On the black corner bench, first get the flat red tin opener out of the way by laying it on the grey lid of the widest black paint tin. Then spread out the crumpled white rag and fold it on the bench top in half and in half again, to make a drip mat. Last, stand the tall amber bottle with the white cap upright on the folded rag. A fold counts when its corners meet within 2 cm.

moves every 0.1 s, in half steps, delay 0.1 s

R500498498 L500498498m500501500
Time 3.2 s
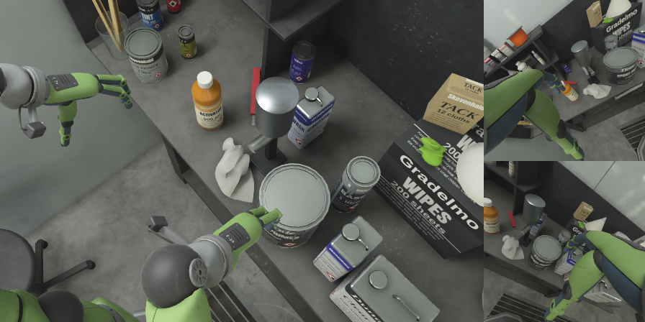C567 R500685288500600500576500565118t515472641i523610644m506610644e495655179 L431680347500600500424500435118t515527641i523390644m506390644e356663265

L502508507500496494500t500496502i500505500m500505500
L505524520496488484500
L507546537492478473500i500505500m500504500
L510560550490472465500t500496501i500501500m500501500
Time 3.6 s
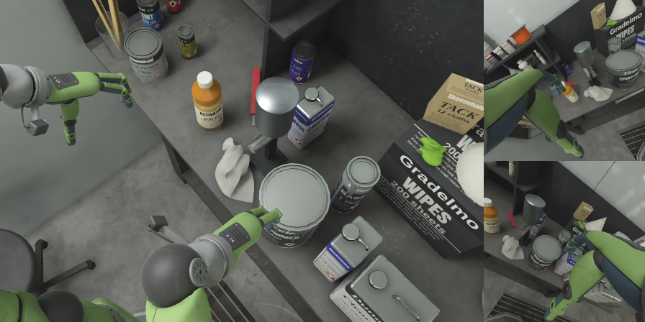C567 R500685288500600500576500565118t515472641i523610644m506610644e495655179 L433685351509600498429504430114t515523642i523395644m506395644e355663265

L513570557490468458500t500499500i500501500m500501500
L514574559488466456500
L516576560488466456500
L516576560488466456500
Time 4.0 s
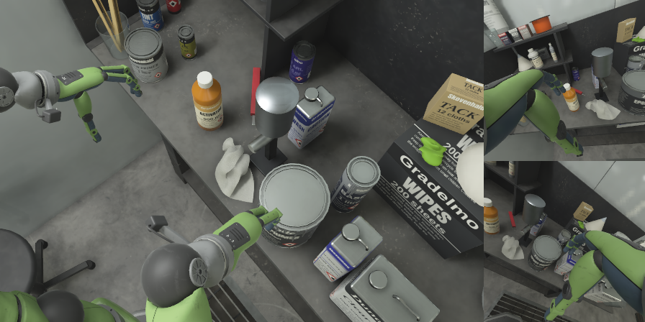C567 R500685288500600500576500565118t515472641i523610644m506610644e495655179 L436696361533594494445514417112t515522643i523396644m506395644e354664264

L516578560488466456500
L516578560488466456500
L516578558488466458500
L517578556488466456500
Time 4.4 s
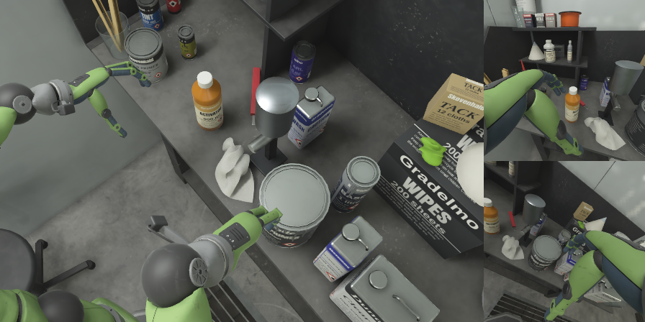C567 R500685288500600500576500565118t515472641i523610644m506610644e495655179 L441711373559581497470519407112t515522642i523396644m506395644e353664268

L516570551491468461500
L514560543492474467500
L512548534494478474500
L511544530494480476500
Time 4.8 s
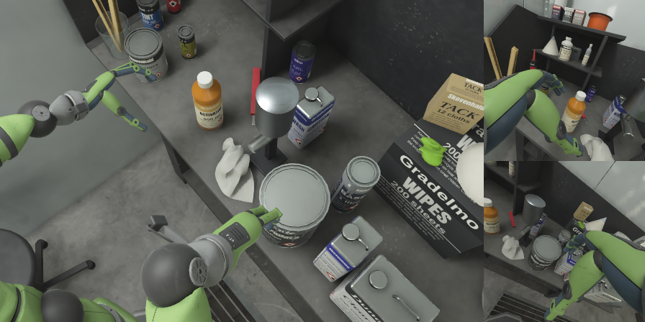C567 R500685288500600500576500565118t515472641i523610644m506610644e495655179 L445724384578563506494516401112t515522642i523396644m506395644e346670280

L511544530494478476500
L511546530494478476500
L513548530494480476500e455566571
L516552535493478471500e461574581
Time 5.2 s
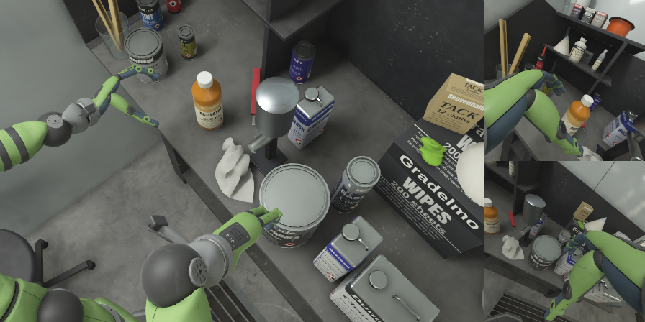C567 R500685288500600500576500565118t515472641i523610644m506610644e495655179 L447731390585551513508512401112t515522642i523396644m506395644e339678290

L521558540490474467500e468584593
L533560541492474467500e482588605
L550558539494480476500e504580608
L562546532495488486500
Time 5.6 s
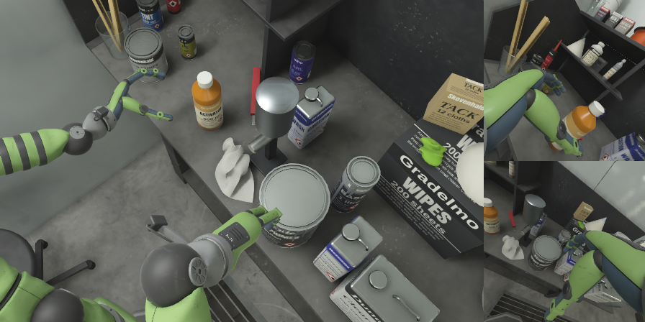C567 R500685288500600500576500565118t515472641i523610644m506610644e495655179 L454742399591533525526502403112t515522642i523396644m506395644e333697312

L562532524
L546516514500496498500
hold
L504500499
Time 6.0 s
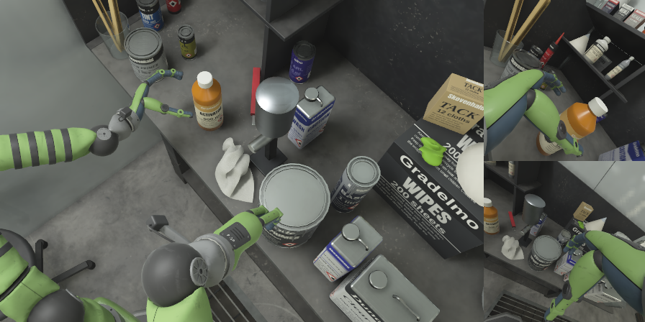C567 R500685288500600500576500565118t515472641i523610644m506610644e495655179 L463747403591531527528500404112t515522642i523396644m506395644e338702322

hold
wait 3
L501496496
L500494494
hold
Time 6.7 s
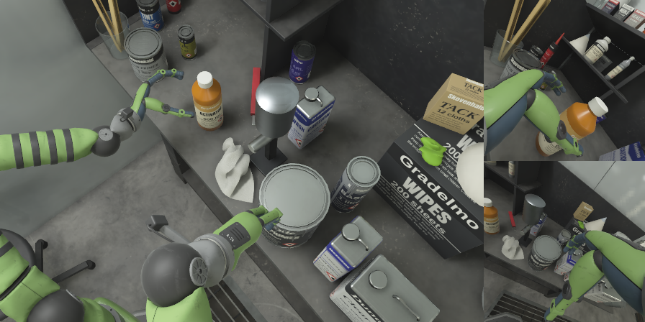C567 R500685288500600500576500565118t515472641i523610644m506610644e495655179 L463747403591531528529500404112t515522642i523396644m506395644e339702323

hold
hold
L514500501
L529506507
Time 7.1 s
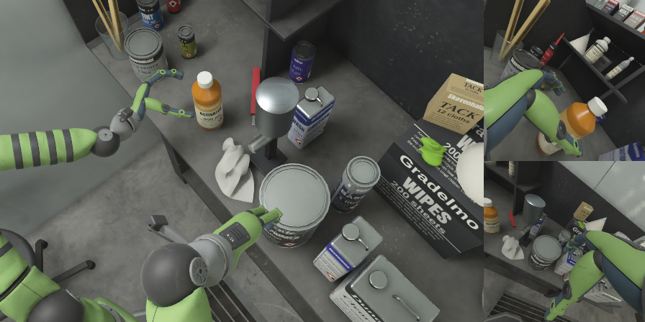C567 R500685288500600500576500565118t515472641i523610644m506610644e495655179 L463747403591531528529500404112t515522642i523396644m506395644e339702323

L545512511
L550514515
R499500496 L552514515
L550514513
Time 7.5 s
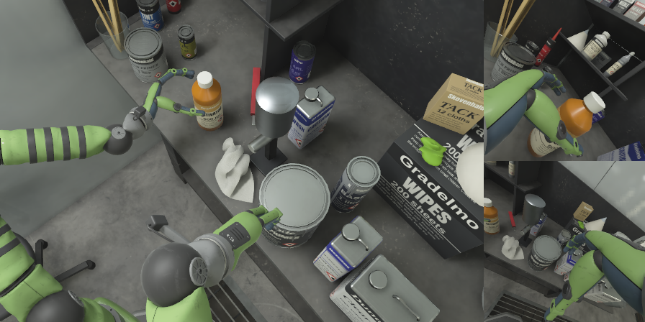C567 R500685288500600500576500565118t515472641i523610644m506610644e495655179 L472750406591531527529500404112t515522642i523396644m506395644e346705331

L543512509
L533508506
L518502502
hold
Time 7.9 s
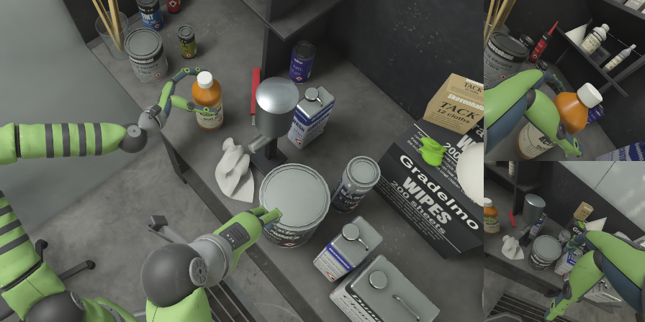C567 R500685288500600500576500565118t515472641i523610644m506610644e495655179 L479752408591531527529500404112t515522642i523396644m506395644e350707336

L501498496
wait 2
Lt500497500i500503500m500503500
Lt500492502i500508500m500508500
Lt500490502i500512500m500512500
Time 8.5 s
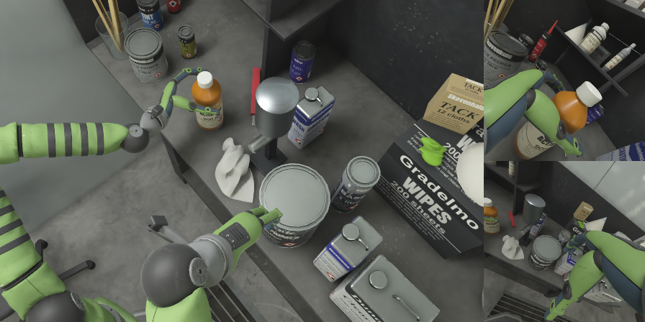C567 R500685288500600500576500565118t515472641i523610644m506610644e495655179 L479752408591531527529500404110t515521643i523396644m506396644e351708337

Lt500488500i500512500m500512500
Lt500492499i500512500m500512500
Lt500495499i500512500m500512500
Lt499495501i500510500m500510500
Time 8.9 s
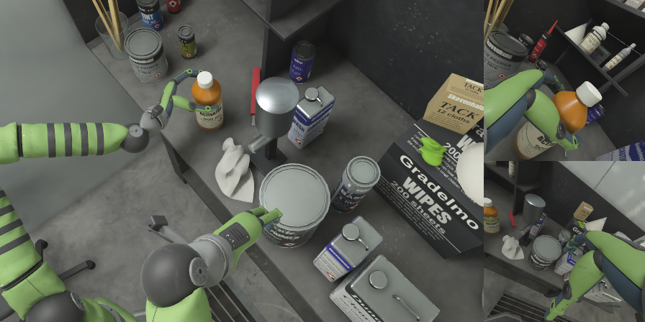C567 R500685288500600500576500565118t515472641i523610644m506610644e495655179 L479752408591531527529500404080t515508644i523414644m506413644e351708337

Li500505500m500501500
Lt500489505i500505499m500504499
Lt501478508i499516497m500511497
Lt501467508i498524496m500516497
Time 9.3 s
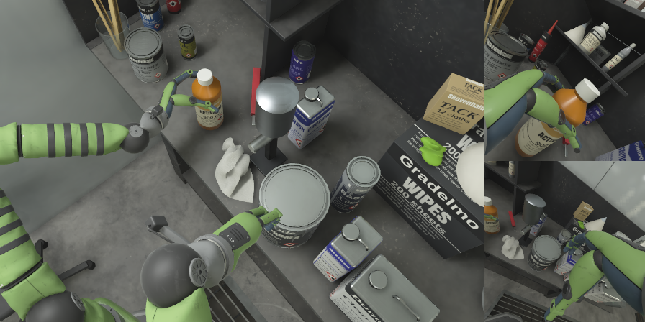C567 R500685288500600500576500565118t515472641i523610644m506610644e495655179 L479752408591531527529500404090t515516643i524412644m506410645e351708337

Lt501466505i498524496m500516497
Lt501468504i498524496
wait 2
L497480503
L497466514
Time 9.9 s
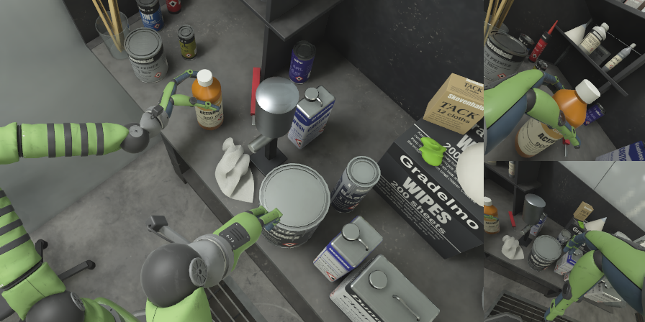C567 R500685288500600500576500565118t515472641i523610644m506610644e495655179 L479752408591531528529500404084t515511645i524414644m506412644e351708337

L493454537
L487454561t505467505m500517496
L481466584
L479480594
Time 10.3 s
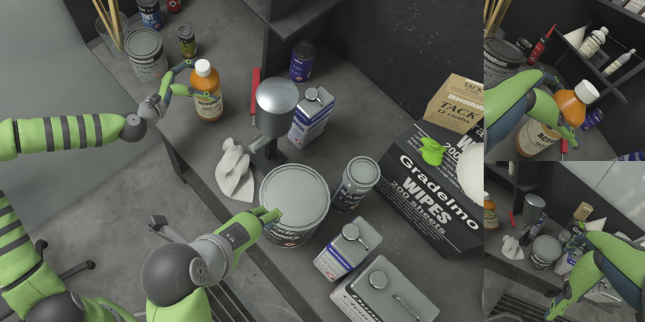C567 R500685288500600500576500565118t515472641i523610644m506610644e495655179 L477746417591531527529500404084t513512645i523414644m506412645e353704336

L478492597
L478496597
L480500590
L482508578t505466505i498526495
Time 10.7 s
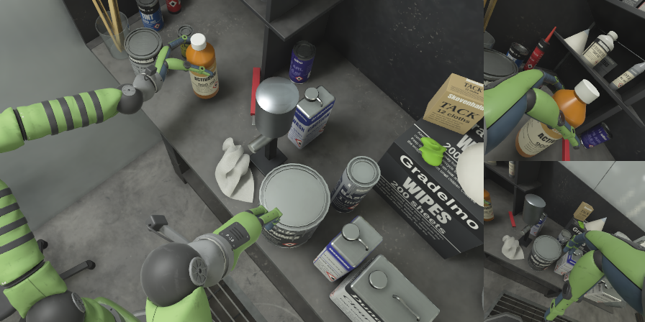C567 R500685288500600500576500565118t515472641i523610644m506610644e495655178 L474745434591531527528500404084t513512645i523413644m506412645e356707339

L487514550
L492518525
L497510505
hold
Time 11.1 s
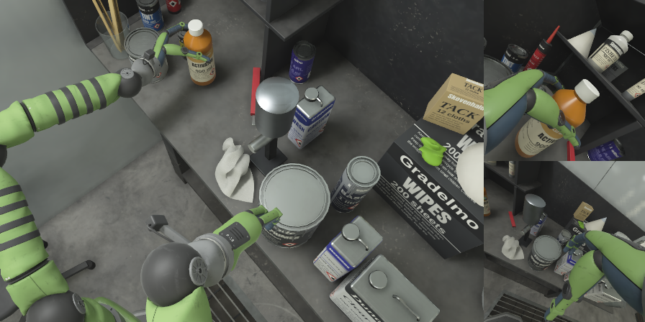C567 R500685288500600500576500565118t515472641i523610644m506610644e495655178 L472749445591531527528500404085t514512645i523413644m505411645e359713343

hold
L499494496
hold
hold
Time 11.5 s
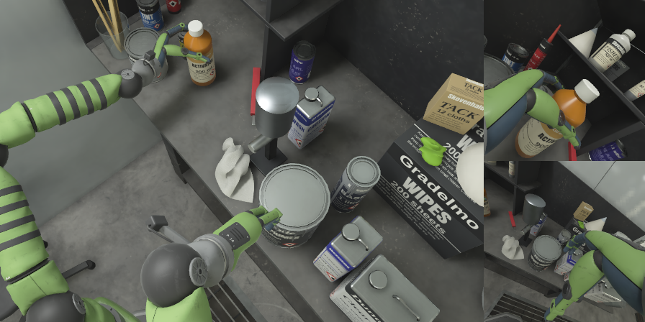C567 R500685288500600500576500565118t515472641i523610644m506610644e495655178 L472750446591531527529500404085t514512645i523413644m505411645e359714344

L499498496
L499502496
L499506496
L499506496
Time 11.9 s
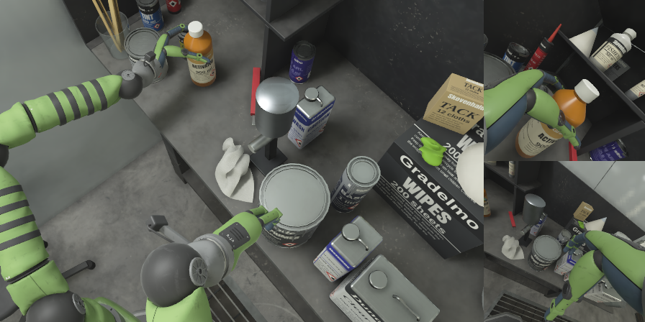C567 R500685288500600500576500565118t515472641i523610644m506610644e495655178 L472751446591531528529500404085t514512645i523413644m505411645e358715344

L499506496t505464505
L501506496
L499508496
L499512498
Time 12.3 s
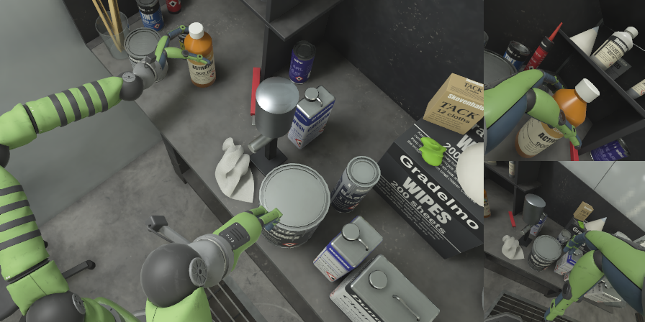C567 R500685288500600500576500565118t515472641i523610644m506610644e495655178 L472752446591531528529501404086t516512644i523412644m506411644e358717345

L499494498
L498492500t501463506
hold
hold
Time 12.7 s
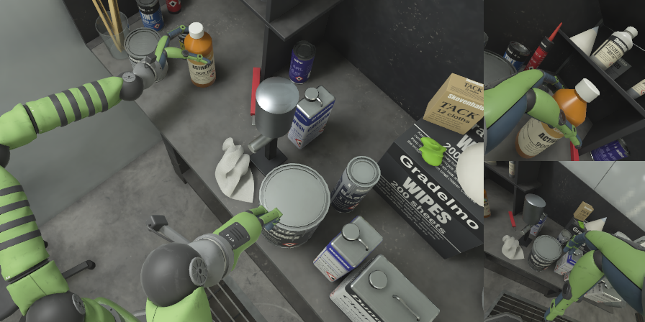C567 R500685288500600500576500565118t515472641i523610644m506610644e495655179 L472752446591531528529501404084t517511645i523412644m506411644e358717345

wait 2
L499494496
Lm500519495
Lt501467503
hold
L500498498t501476505i499520497m500513497
Lt501491504i500506500m500504500
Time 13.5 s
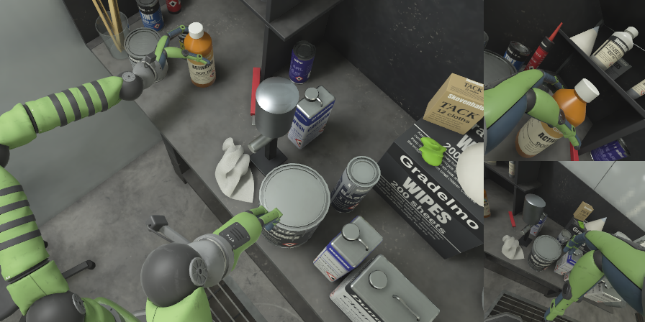C567 R500685288500600500576500565118t515472641i523610644m506610644e495655178 L472752446591531528529500404087t515513644i523412644m506411644e358716345

L499498498t501498502i500499500m500499500
Lt501499498i500498500m500498500
Lt501500498i500497500m500498500
Li500498500m500498500
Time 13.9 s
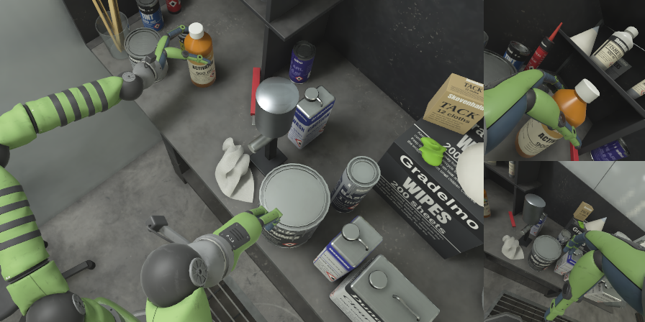C567 R500685288500600500576500565118t515472641i523610644m506610644e495655178 L472752446591531527529500404089t516513644i523410644m506408644e358716345

Lt500500501i500493500m500492500
Lt500506500i500484499m500485499
Lt500511498i500480499m500482499
Lt499516495i500489499m500490499
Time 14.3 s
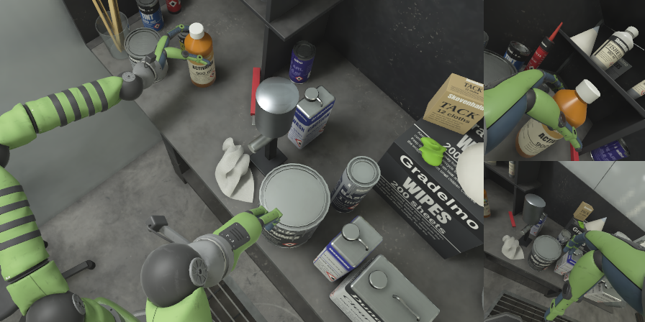C567 R500685288500600500576500565118t515472641i523610644m506610644e495655179 L472752446591531528529500404112t516520643i523393644m506393644e358716345

Lt499511496i500498500m500497500
Lt499504498
Lt500499501
hold
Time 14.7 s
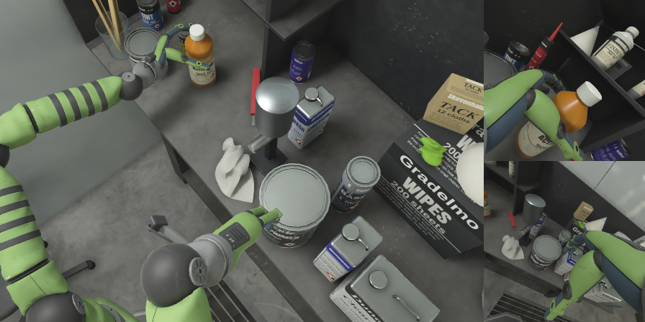C567 R500685288500600500576500565118t515472641i523610644m506610644e495655179 L472752446591531528529500404118t515529640i523390644m506390644e358716345

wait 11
L499496496
hold
hold
L493496494
L472488489
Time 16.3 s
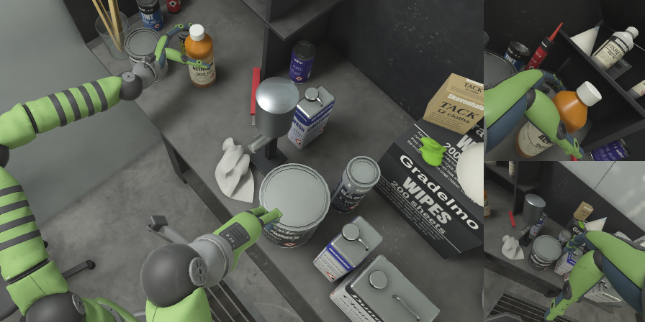C567 R500685288500600500576500565118t515472641i523610644m506610644e495655179 L472752446591531528529500404118t515526641i523391644m506390644e358716345

L447478481
L432472475
L429472472500502500500
L437472464501504502500
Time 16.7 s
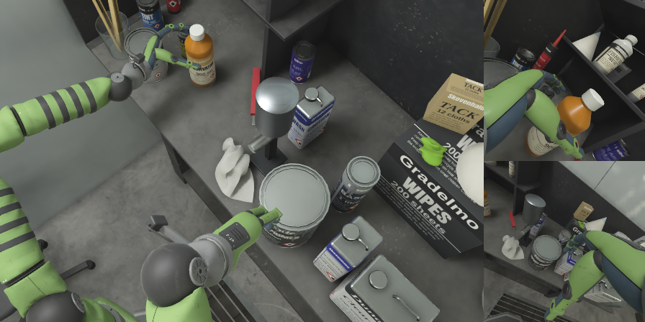C567 R500685288500600500576500565118t515472641i523610644m506610644e495655179 L463749443591531528529500404118t515526641i523391644m506390644e352713340

L446470451505508505500
L464464431514520518500
L478462414521534530500
L496458400528544538500
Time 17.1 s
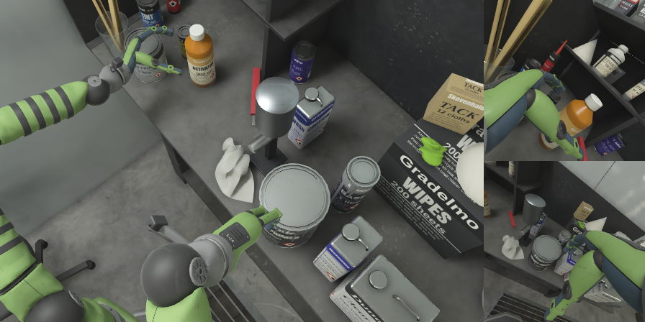C567 R500685288500600500576500565118t515472641i523610644m506610644e495655179 L453744435591534524524505403118t515526641i523391644m506390644e343707330

L506460392528546538500
L514462388530546538500
L514462386530546538500
L517460385529548540500
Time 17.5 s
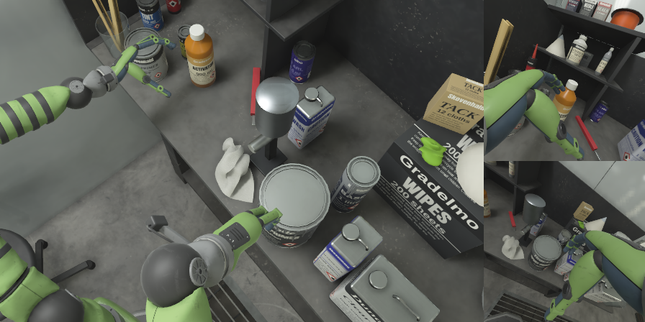C567 R500685288500600500576500565118t515472641i523610644m506610644e495655179 L453738412583556506489527404118t515526641i523391644m506390644e339695316

L517460385527548540500
L517460385527548540500
L516462387528546538500
L514466396525542533500
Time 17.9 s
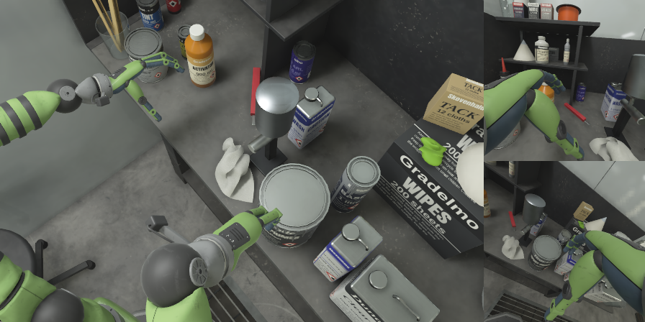C567 R500685288500600500576500565118t515472641i523610644m506610644e495655179 L455733393568573496458536417118t515526641i523391644m506390644e339687307

L513472415520534528500
L507482448512520517500
L504490476
hold
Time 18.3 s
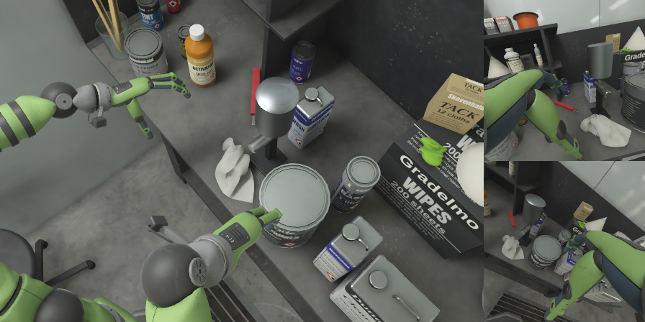C567 R500685288500600500576500565118t515472641i523610644m506610644e495655179 L456728377552585494434536434118t515526641i523391644m506390644e341681299

L501496496
hold
hold
Le507492496
Le515484491
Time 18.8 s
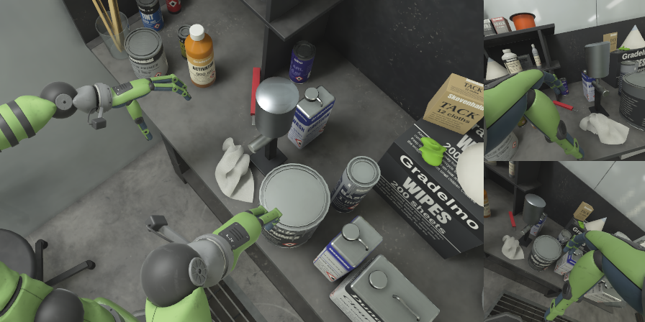C567 R500685288500600500576500565118t515472641i523610644m506610644e495655179 L456728377552585494434536434118t515526641i523391644m506390644e341681299

Le517480488
Le520480486
Le522480487
Le522480487
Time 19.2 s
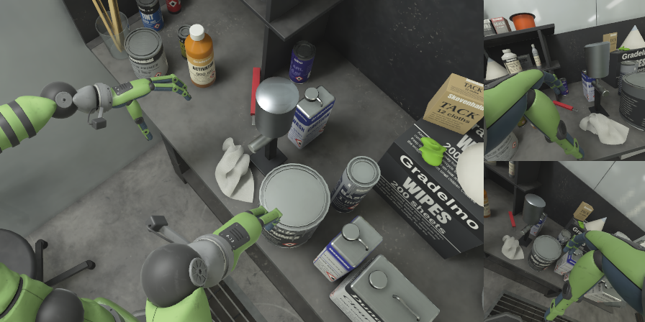C567 R500685288500600500576500565118t515472641i523610644m506610644e495655179 L456728377552585494434536434118t515526641i523391644m506390644e344678297

Le522478487
Le522478487
Le524480487
Le524480487
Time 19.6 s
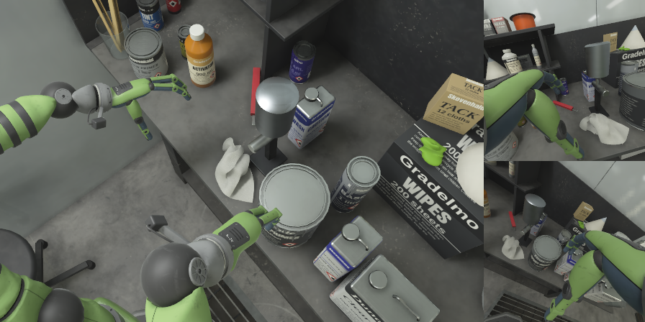C567 R500685288500600500576500565118t515472641i523610644m506610644e495655179 L456728377552585494434536434118t515526641i523391644m506390644e349673294

Le526480488
Le526480488
Le526482488
Le526482488
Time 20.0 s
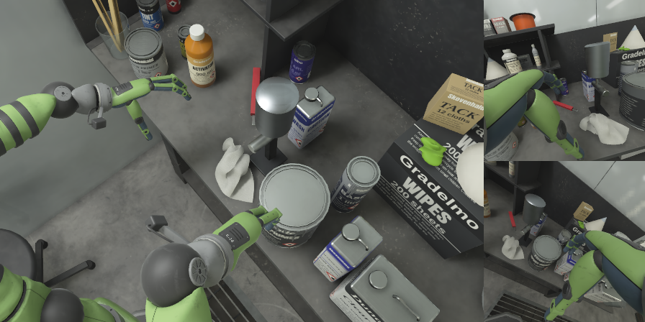C567 R500685288500600500576500565118t515472641i523610644m506610644e495655179 L456728377552585494434536434118t515526641i523391644m506390644e352670292

Le528482488
Le528484488
Le527484490
Le525486490
